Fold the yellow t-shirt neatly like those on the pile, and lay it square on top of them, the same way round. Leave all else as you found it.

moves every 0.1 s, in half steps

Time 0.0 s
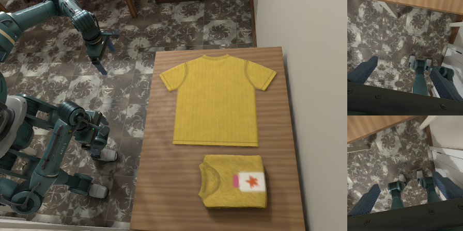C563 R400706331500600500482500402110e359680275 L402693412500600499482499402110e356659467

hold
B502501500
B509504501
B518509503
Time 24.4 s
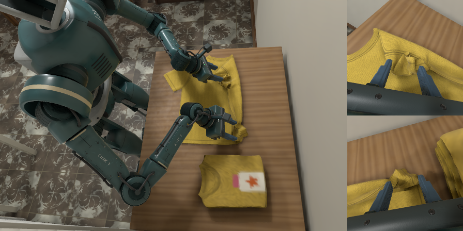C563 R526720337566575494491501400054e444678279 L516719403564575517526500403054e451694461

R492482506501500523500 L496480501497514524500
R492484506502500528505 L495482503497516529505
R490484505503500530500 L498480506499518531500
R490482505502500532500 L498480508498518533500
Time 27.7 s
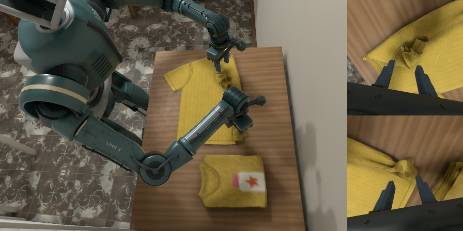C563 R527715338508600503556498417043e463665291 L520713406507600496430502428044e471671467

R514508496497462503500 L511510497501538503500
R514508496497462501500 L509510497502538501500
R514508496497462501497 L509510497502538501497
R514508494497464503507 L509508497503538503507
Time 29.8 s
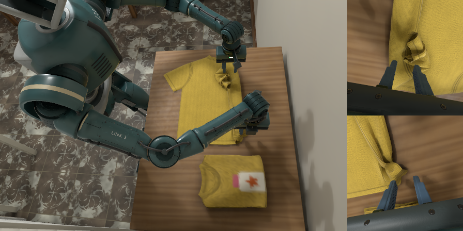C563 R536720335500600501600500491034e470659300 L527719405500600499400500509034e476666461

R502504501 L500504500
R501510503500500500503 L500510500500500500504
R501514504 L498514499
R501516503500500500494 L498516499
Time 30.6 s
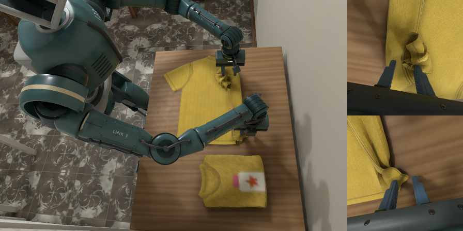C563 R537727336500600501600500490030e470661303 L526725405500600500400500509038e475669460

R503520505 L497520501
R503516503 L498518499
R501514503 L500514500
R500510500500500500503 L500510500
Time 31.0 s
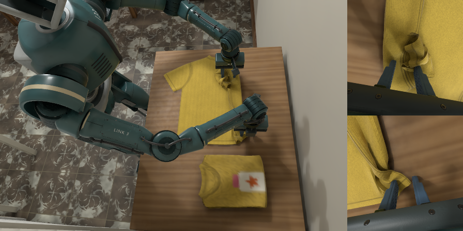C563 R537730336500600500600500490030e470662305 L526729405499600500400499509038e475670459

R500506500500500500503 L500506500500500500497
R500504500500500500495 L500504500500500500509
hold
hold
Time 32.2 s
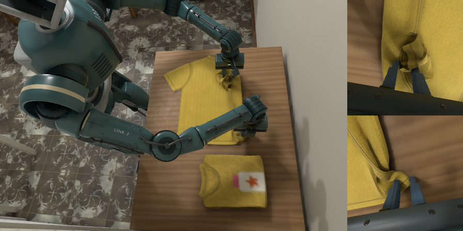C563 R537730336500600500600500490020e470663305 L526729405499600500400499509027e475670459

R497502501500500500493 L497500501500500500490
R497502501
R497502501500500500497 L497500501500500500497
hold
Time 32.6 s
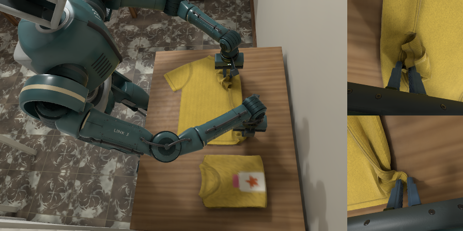C563 R536731337500600500600500490010e470663305 L525729405500600500400499509016e474670460

R498500499500500500497 L498500499500500500494
R496500499
R496502499500500500497 L498500499500500500497
R497502501
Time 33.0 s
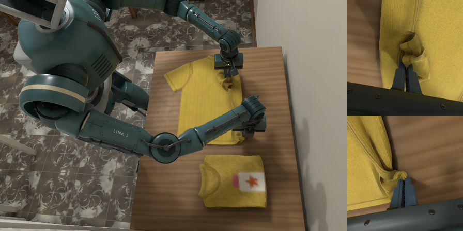C563 R536731336500600500600500490003e469663304 L525729405500600500400500509005e474670460

R497502501 L497500501
hold
R496500499
hold
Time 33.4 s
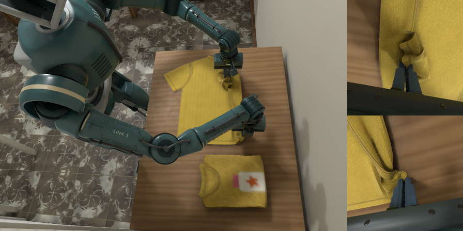C563 R535731337500600500600500490003e469663303 L525729405500600500400500509005e474671460

hold
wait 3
L500492500
R500496500 L500484500
R501494498 L502478501e506486506
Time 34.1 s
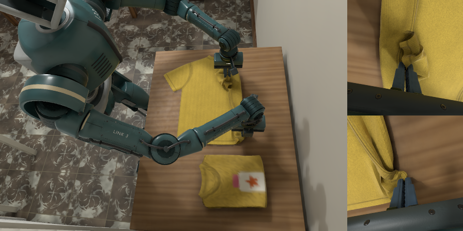C563 R535730337500600500600500490003e469663303 L525728405499600500400499509005e474670460

R501492496 L502476501
R501490498 L504472501
R501488498 L504470501
R499490496 L508468500
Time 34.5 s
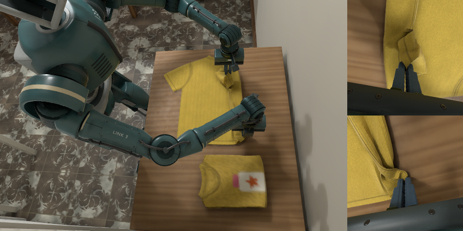C563 R535728336500600500600500490003e469663302 L525722405500600500400500509005e476667461

R500490494 L508466500
R502490494 L510466501
R501488496 L512464502
R500488494 L515464500
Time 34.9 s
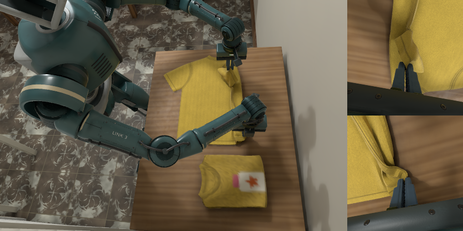C563 R535726335500600500600500490003e469662301 L528715405500600500400500509005e477664461

R500490492 L515466500
R503490490 L520464502
R505490491 L526464504
R506490489 L532464504
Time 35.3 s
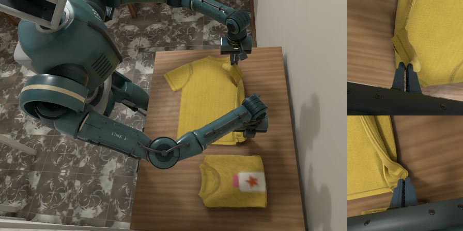C563 R536724333500600500600500490003e469661300 L532707406499600500400499509005e480660459

R504490489 L536466505
R504492489 L540470506
R503494490 L540478506
R505496491 L539488504
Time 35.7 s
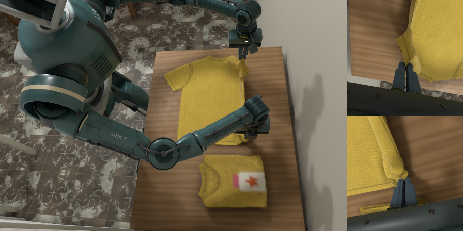C563 R537722331500600500600500490003e469660299 L540701407499600500400499509005e483655455

R504496493 L537496501
R504496493 L533500502
R504498495 L530502503
R504498495 L529502503
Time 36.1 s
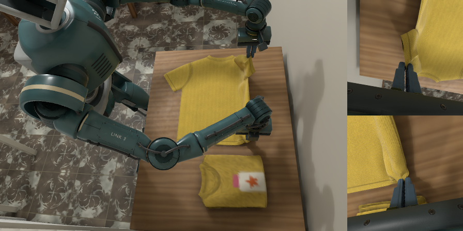C563 R538721329500600500600500490003e469659299 L547701407499600500400499509005e485652449

R503500497 L529504503
R503500497 L525504500
R503500499 L523506499
R503498499 L519506500
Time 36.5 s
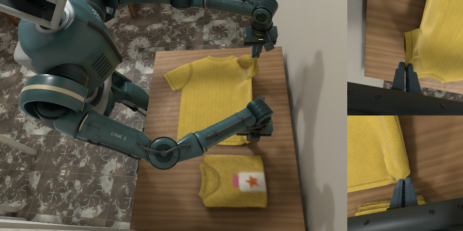C563 R538721329500600500600500490003e469659299 L552702408499600500400499509005e486649442

L516506501
hold
hold
hold
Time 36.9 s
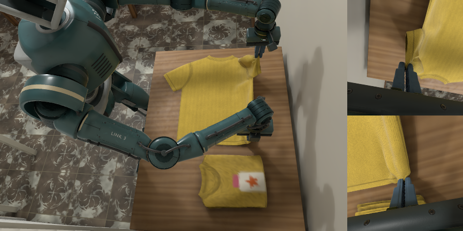C563 R538721329500600500600500490003e470659299 L554703408499600500400499509005e486648439

hold
hold
hold
R498500499 L494498500501500498500
R494500500501500496500 L487494500499500496500
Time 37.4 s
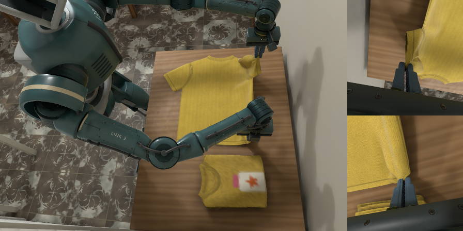C563 R538721329500600500600500490003e470659299 L554703408500600500400500509005e486649440

R492500500500500494500 L481494500500502494500
R492500500499500491500 L477494501500502492500
R491502501499500491500 L473494500499500491500
R489502501500500492500 L470494501499500491500
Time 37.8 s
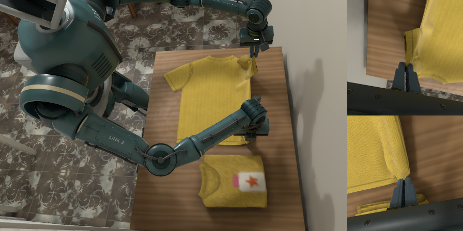C563 R537721329506600499599494490003e467661294 L549701408506600500401506509005e484653450

R488500498499498489500 L468494502499500489500e486512552
R486498498500500487500 L464496501499500489500
R485500500500500487500 L461498503497500489500
R487500500500500487500 L460502502498500487500
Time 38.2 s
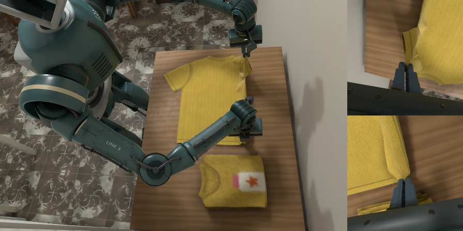C563 R534721329514599499599486491003e463662288 L542700408514599499401514509005e481656461

R487502500498500487500 L458504501498500487500
R485502500498500487500e483500474 L454508500500500487500
R485502502498500487500 L453514502500500487500
R485504502500500485500 L451518503498500487500
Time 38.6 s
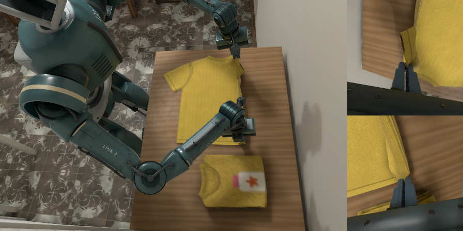C563 R531721329524597498597476491003e459663283 L533702408524597498403524509005e476660470

R485506500500500485500 L453522504498500485500
R487506500498500485500 L455524503498500485500
R487506500498500487500 L458526501500500487500
R487508500499500489500 L460528502499500489500
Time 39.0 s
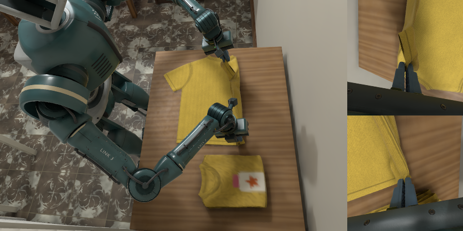C563 R528723329534594497594466491003e455665279 L523707409534594497407534509005e470664477

R490510499499500489500 L462530501499500489500
R491508501499500489500 L466534502499500491500
R489508501499500489500 L470536503499500491500
R489508501499500489500 L474536504499500489500
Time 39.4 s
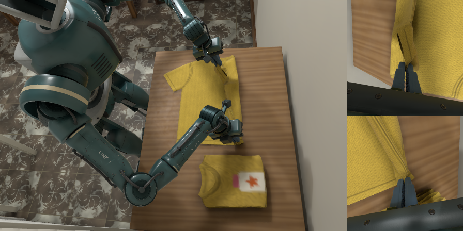C563 R526724329541591497591459491003e452666277 L516714410541591496409541508005e464668481

R492508500499500491500 L477532501500500492500
R494508500500500494500 L479530500500500494500
R494508500500500494500 L483528501500500494500
R494506500500500494500 L485528502
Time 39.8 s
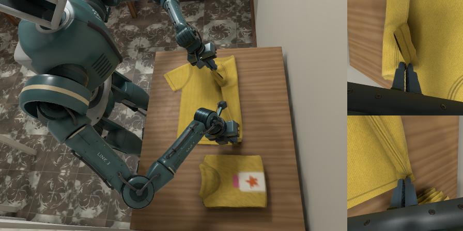C563 R524726329546589496588454492003e450668275 L511720410546589496412546508005e461671483

R496506501499500496500 L487524500499500496500
R498506499499500497500 L492522500499500496500
R497506501499500497500 L492520500
R497504501 L496516501499500497500
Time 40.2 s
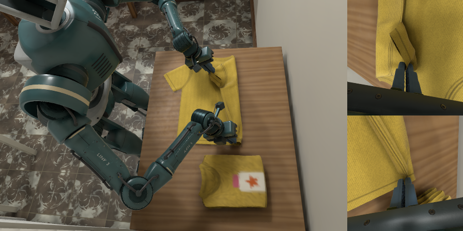C563 R524727329548587496587451492003e449668275 L509725410549587496413549508005e458674483

R498502499501500498500 L497508501
R500500500
hold
hold
hold
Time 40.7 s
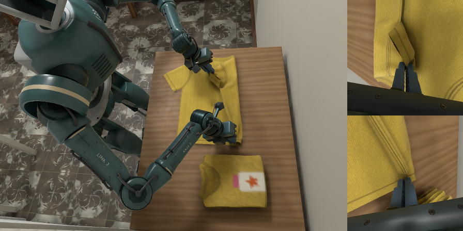C563 R523728329549587496587451492003e448669275 L509726410549587496413549508005e458674484

L506492500
L515484500501500503500
L521480500
L523478501501500503500
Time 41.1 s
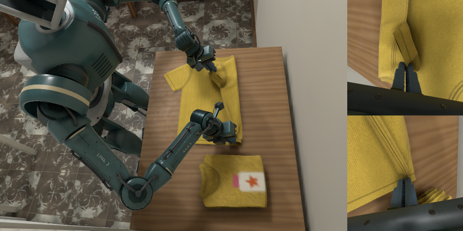C563 R523727329549587496587451492003e448669275 L512723410548588496413548508005e459673483

L525474501501500504500
L527472500
L532472499499500504500
L532474499500500506500
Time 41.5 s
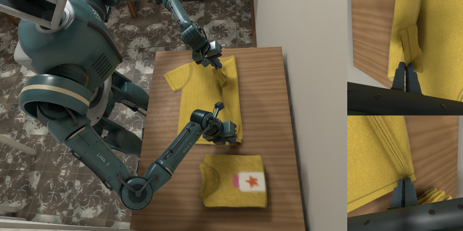C563 R523727329549587496587451492003e448669275 L518717410545589496411546508005e462670482

L535474501
L539478502501500504500
L544484501500500506500e524480484
L552486500500500506500
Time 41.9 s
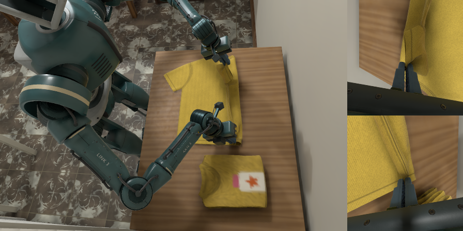C563 R523727329549587496587451492003e448669275 L526713410541591497409542508005e467667479

L557488499500500506500
L561488498500500506500
L568488498501500504500
L568490496501500504500
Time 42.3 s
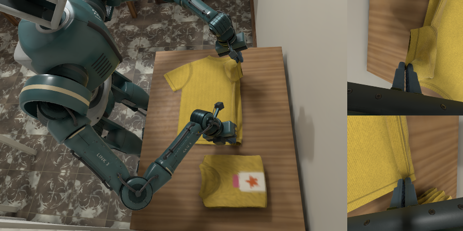C563 R523727329549587496587451492003e448669275 L540711410537593497408538509005e473664472

L556494497500500506500
L540494498501500504500
L519498500500500500500
L496502501500500494500
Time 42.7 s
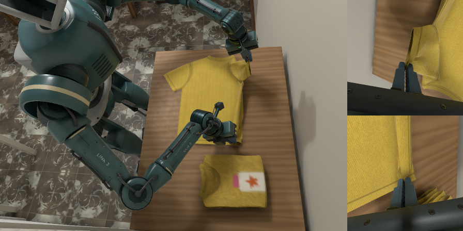C563 R523728329549587496587451492003e448669275 L547710409535593497407536509005e476662466

L471508506499500491500
L456512507499500489500
L446514506499500489500
L441518507499500489500
